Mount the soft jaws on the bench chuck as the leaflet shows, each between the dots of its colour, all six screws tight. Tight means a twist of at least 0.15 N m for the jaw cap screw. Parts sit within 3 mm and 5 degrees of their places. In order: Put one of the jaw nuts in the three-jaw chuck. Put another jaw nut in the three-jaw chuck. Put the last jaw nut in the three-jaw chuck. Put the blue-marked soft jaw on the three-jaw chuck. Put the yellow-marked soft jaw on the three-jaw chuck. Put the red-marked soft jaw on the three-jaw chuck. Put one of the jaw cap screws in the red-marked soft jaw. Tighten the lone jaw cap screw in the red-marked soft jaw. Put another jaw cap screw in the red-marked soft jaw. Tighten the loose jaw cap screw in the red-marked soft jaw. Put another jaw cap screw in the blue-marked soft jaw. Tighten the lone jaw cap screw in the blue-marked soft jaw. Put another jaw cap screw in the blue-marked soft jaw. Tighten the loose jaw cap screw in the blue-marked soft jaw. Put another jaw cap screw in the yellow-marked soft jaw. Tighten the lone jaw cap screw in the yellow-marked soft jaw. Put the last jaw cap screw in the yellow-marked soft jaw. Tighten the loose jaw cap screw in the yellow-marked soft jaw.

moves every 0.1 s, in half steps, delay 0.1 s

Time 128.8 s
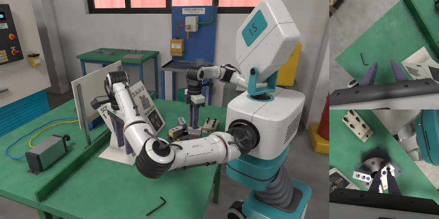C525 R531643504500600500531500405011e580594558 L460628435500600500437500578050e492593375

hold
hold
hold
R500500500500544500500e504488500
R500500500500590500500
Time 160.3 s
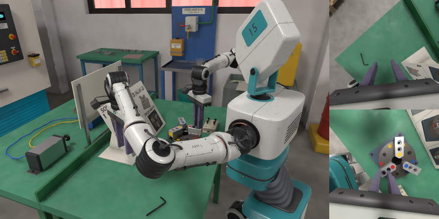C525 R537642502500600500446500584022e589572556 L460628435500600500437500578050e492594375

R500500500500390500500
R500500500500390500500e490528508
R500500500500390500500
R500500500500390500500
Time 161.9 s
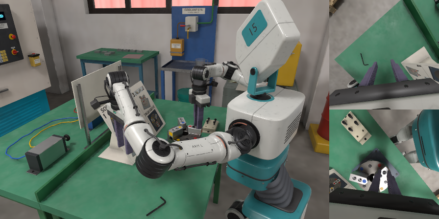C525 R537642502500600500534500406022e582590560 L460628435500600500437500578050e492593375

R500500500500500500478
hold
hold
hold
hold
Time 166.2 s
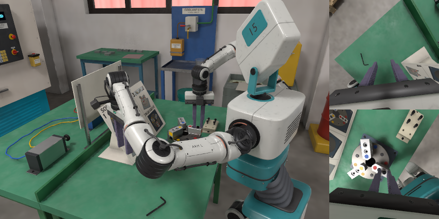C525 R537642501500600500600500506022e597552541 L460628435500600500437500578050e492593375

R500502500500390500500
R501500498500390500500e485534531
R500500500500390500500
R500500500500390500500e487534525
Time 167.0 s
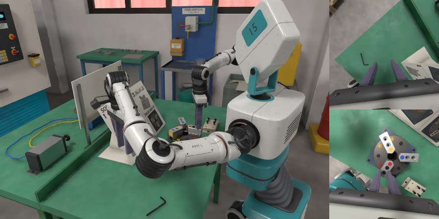C525 R537642502500600500475500597022e590570555 L460628435500600500437500578050e492593375

R500500500500390500500e488530511
R500500500502390501500
R500500500502390501500
R500500500500390500500e489528510
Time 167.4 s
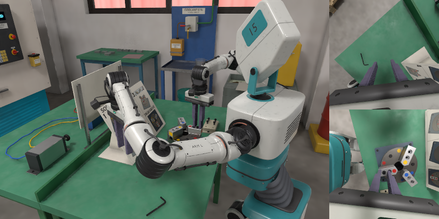C525 R537642502500600500417500555022e588575557 L460628435500600500437500578050e492593375

R500500500500390500500
R500500500500390500500
R500502500500390500500e491524504
R500500500500390500500
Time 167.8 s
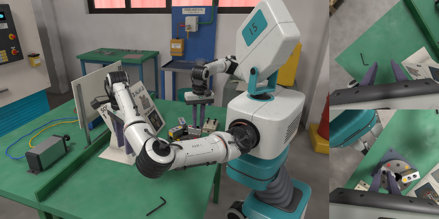C525 R537642502500600500403500475022e585582559 L460628435500600500437500578050e492593375

R500500500500390500500
R500502500500390500500
R500500500500390500500e492522502
R500500500500390500500
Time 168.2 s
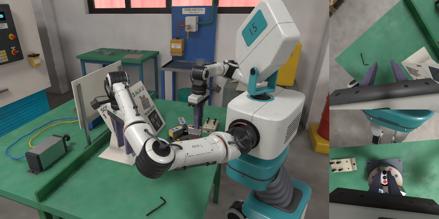C525 R537642502500600500453500412022e583588560 L460628435500600500437500578050e492593375

R500500500500394500500e499506502
R500500500500412500500e504490500
R500500500500434500500
R500500500500462500500
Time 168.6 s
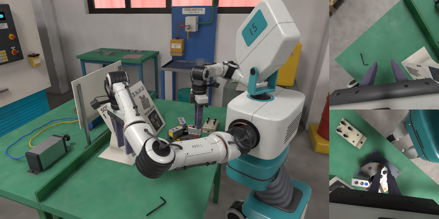C525 R537642502500600500528500404022e582590560 L460628435500600500437500578050e492593375

hold
hold
R500500500500500500478
hold
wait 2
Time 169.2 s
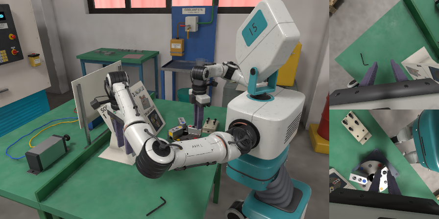C525 R536642502500600500534500406022e582590560 L460628435500600500437500578050e492593375

hold
hold
hold
hold
R500500500500546500500e507484500
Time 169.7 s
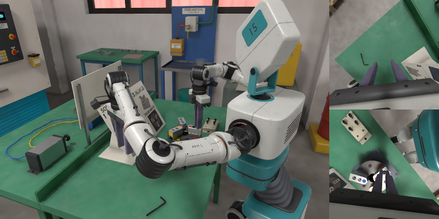C525 R537642502500600500534500406010e582590560 L460628435500600500437500578050e492593375

R500500500500590500500
R500500500500606500500
R500500500500606500500e511472498
R500500500502606501500
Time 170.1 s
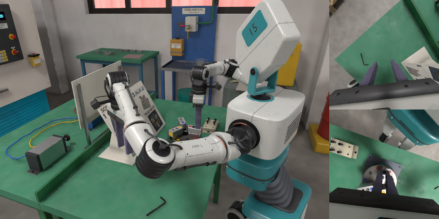C525 R537642502500600499462500408010e584585559 L460628435500600500437500578050e492593375

R500500500502606501500
R500500500500608500500e510472495
R500500500500608500500
R500500500500606500500e511470490
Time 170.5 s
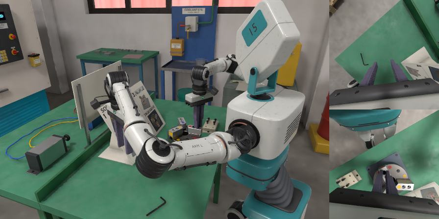C525 R537643502500600500407500464010e586579558 L460628435500600500437500578050e492593375

R500500500500606500500
R500500500500608500500e512468489
R500500500500606500500
R500500500501606498500e511468486
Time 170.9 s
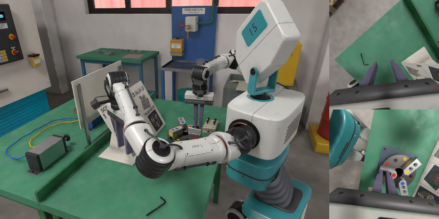C525 R537643502500600500406500533010e588574557 L460628435500600500437500578050e492593375

R500500500501606498500
R500498500500608500500e514466483
R500498500500608500500
R500498500500606500500e514464478
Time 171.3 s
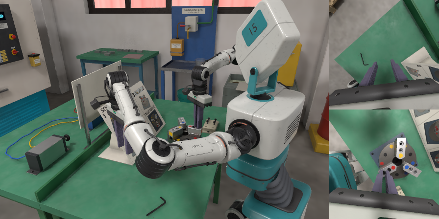C525 R537643502500600500459500591010e591567553 L460628435500600500437500578050e492593375

R500498500500606500500
R500498500500606500500e516464472
R500498500500606500500
R500498500500606500500e514464466
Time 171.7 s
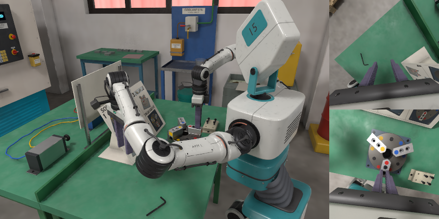C525 R537643502500600500537500593010e594560548 L460628435500600500437500578050e492593375

R500498500500606500500
R500498500501608498500
R500498500501600498500e509480475
R499498502502562501500
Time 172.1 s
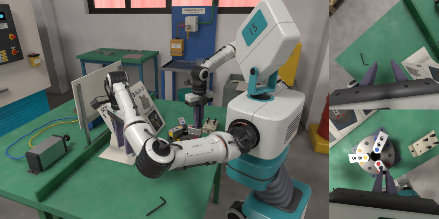C525 R537643501501600500596499529011e597552540 L460628435500600500437500578050e492593375

R500500504e503500502
hold
R499500502500500500500
R500500500500500500514
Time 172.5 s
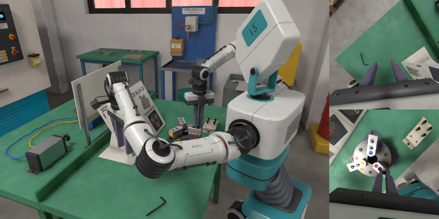C525 R537642502500600500598500520010e597552540 L460628435500600500437500578050e492593375

R500500500500500500512
hold
hold
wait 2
R500500500500492500500
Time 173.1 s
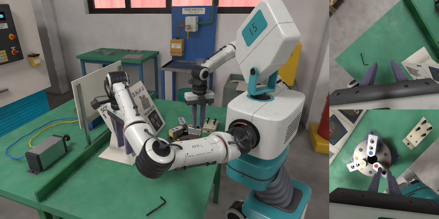C525 R537642502500600500598500520024e597552540 L460628435500600500437500578050e492593375

R502500497500452500500
R505500496500410500500e488526530
R507502497500390500500
R508502498500386500500e489534536
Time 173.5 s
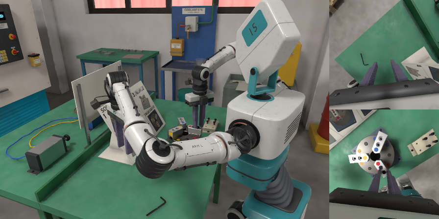C525 R537642501500600500585500553022e596555544 L460628435500600500437500578050e492593375

R508504503500386500500
R504502505500386500500e490538531
R503502507500386500500
R500502507500388500500e488536526
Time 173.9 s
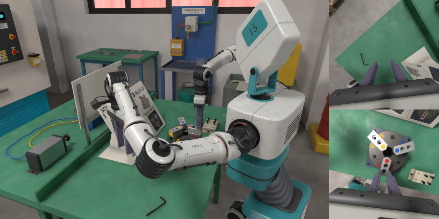C525 R538643502500600500515500599022e593563552 L460628435500600500437500578050e492594375

R498502506500400500500
R498500503500420500477
R498500503502454501500
R499500502502484501500
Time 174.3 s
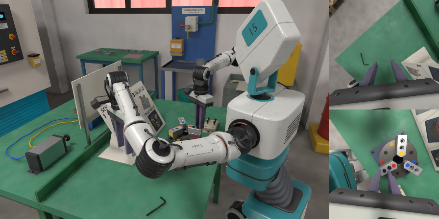C525 R538643503500600500444501583022e591571557 L460628435500600500437500578050e492593375

hold
hold
hold
R500500500500508500500
